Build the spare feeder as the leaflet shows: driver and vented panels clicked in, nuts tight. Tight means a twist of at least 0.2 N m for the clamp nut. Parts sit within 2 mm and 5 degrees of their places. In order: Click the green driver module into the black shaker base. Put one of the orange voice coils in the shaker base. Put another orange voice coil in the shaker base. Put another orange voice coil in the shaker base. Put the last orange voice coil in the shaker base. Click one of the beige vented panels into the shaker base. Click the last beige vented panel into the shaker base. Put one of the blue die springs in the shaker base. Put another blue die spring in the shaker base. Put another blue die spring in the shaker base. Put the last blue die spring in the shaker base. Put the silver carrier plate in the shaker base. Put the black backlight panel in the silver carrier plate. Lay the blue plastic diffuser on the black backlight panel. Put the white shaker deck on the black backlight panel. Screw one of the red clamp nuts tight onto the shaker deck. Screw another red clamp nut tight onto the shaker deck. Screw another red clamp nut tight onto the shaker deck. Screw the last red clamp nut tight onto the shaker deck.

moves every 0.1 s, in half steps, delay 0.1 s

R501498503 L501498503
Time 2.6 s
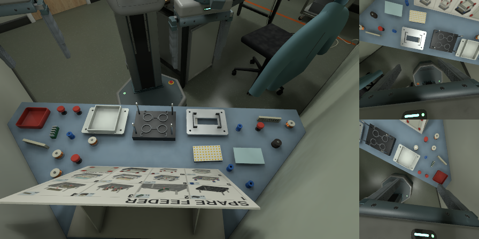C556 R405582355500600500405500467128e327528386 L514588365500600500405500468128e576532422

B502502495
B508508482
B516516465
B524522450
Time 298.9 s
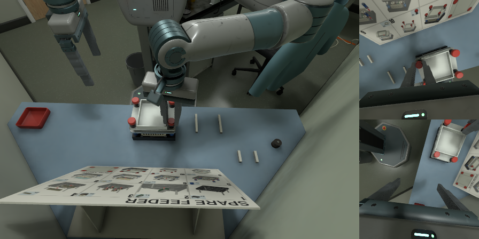C556 R434594362500600500511500401128e365491396 L495618329500600500402500519024e573551364

L501498503500522500500
L499498502500524500500
hold
L499498502498512499500
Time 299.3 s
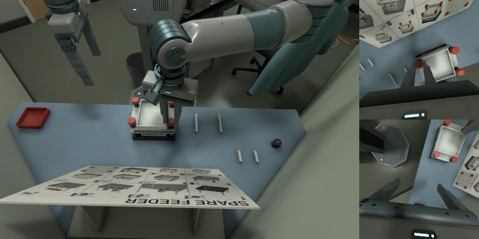C556 R434594362500600500511500401128e365491396 L495618329500600500404499528024e573552364

hold
hold
L501498503500504500500
hold
hold
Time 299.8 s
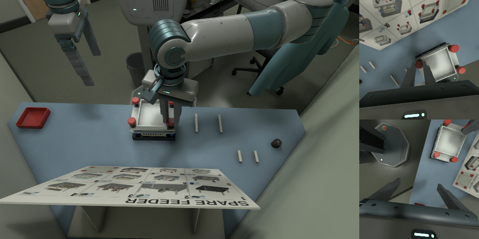C556 R434594362500600500511500401128e365491396 L495618329500600500405500532024e573552364

hold
L501498503500502500510
L501498503500502500509
hold
hold
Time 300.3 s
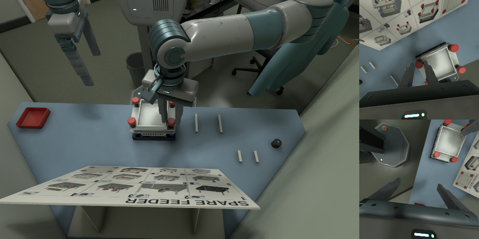C556 R434594362500600500511500401128e365491396 L495618329500600500405500533033e573552364

L499492502
L499482502
L505462503
L513440506
L532422514
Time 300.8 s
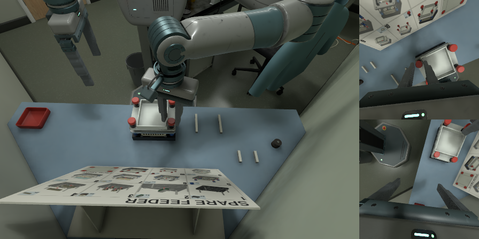C556 R434594362500600500511500401128e365491396 L495616329500600500406500533033e573550364

L554412524
L576414534500500500540
L590420541500500500540
L601428543500500500540e583466553
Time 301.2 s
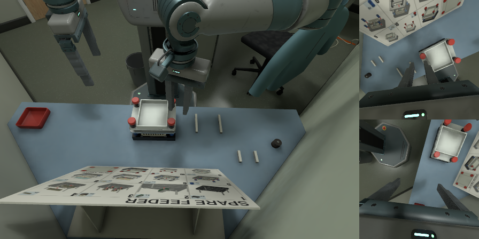C556 R434594362500600500511500401128e365491396 L500604331500600500406500533033e579544368

L604436546500500500540e584470558
L604450546501500498540
L597472543503500499516
L576492534
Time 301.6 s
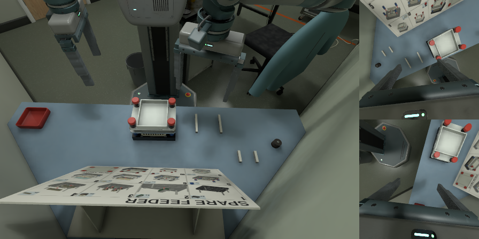C556 R434594362500600500511500401128e365491396 L519592339500600499406500533124e594539377

L549512523
L524520514
L508518506
hold
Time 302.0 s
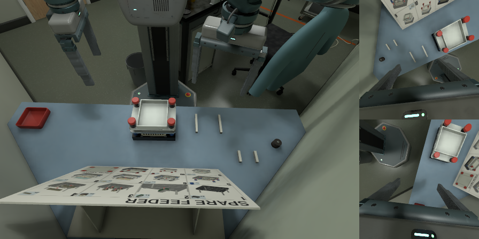C556 R434594362500600500511500401128e365491396 L529593343499600500406499533128e602541384

hold
hold
hold
hold
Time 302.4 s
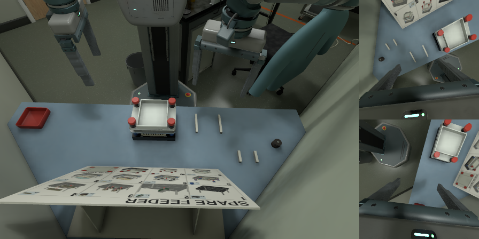C556 R434594362500600500511500401128e365491396 L529594343500600500406500533128e602541384

hold
L498498503
hold
hold
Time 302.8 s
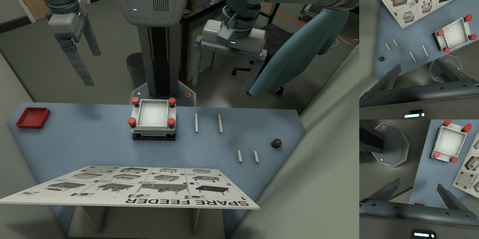C556 R434594362500600500511500401128e365491396 L529594343500600500406500533128e602541384

hold
hold
hold
hold
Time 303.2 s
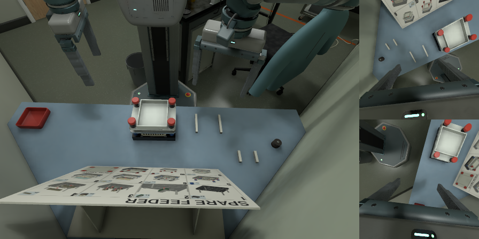C556 R434594362500600500511500401128e365491396 L529594343500600500406500533128e602541384

done
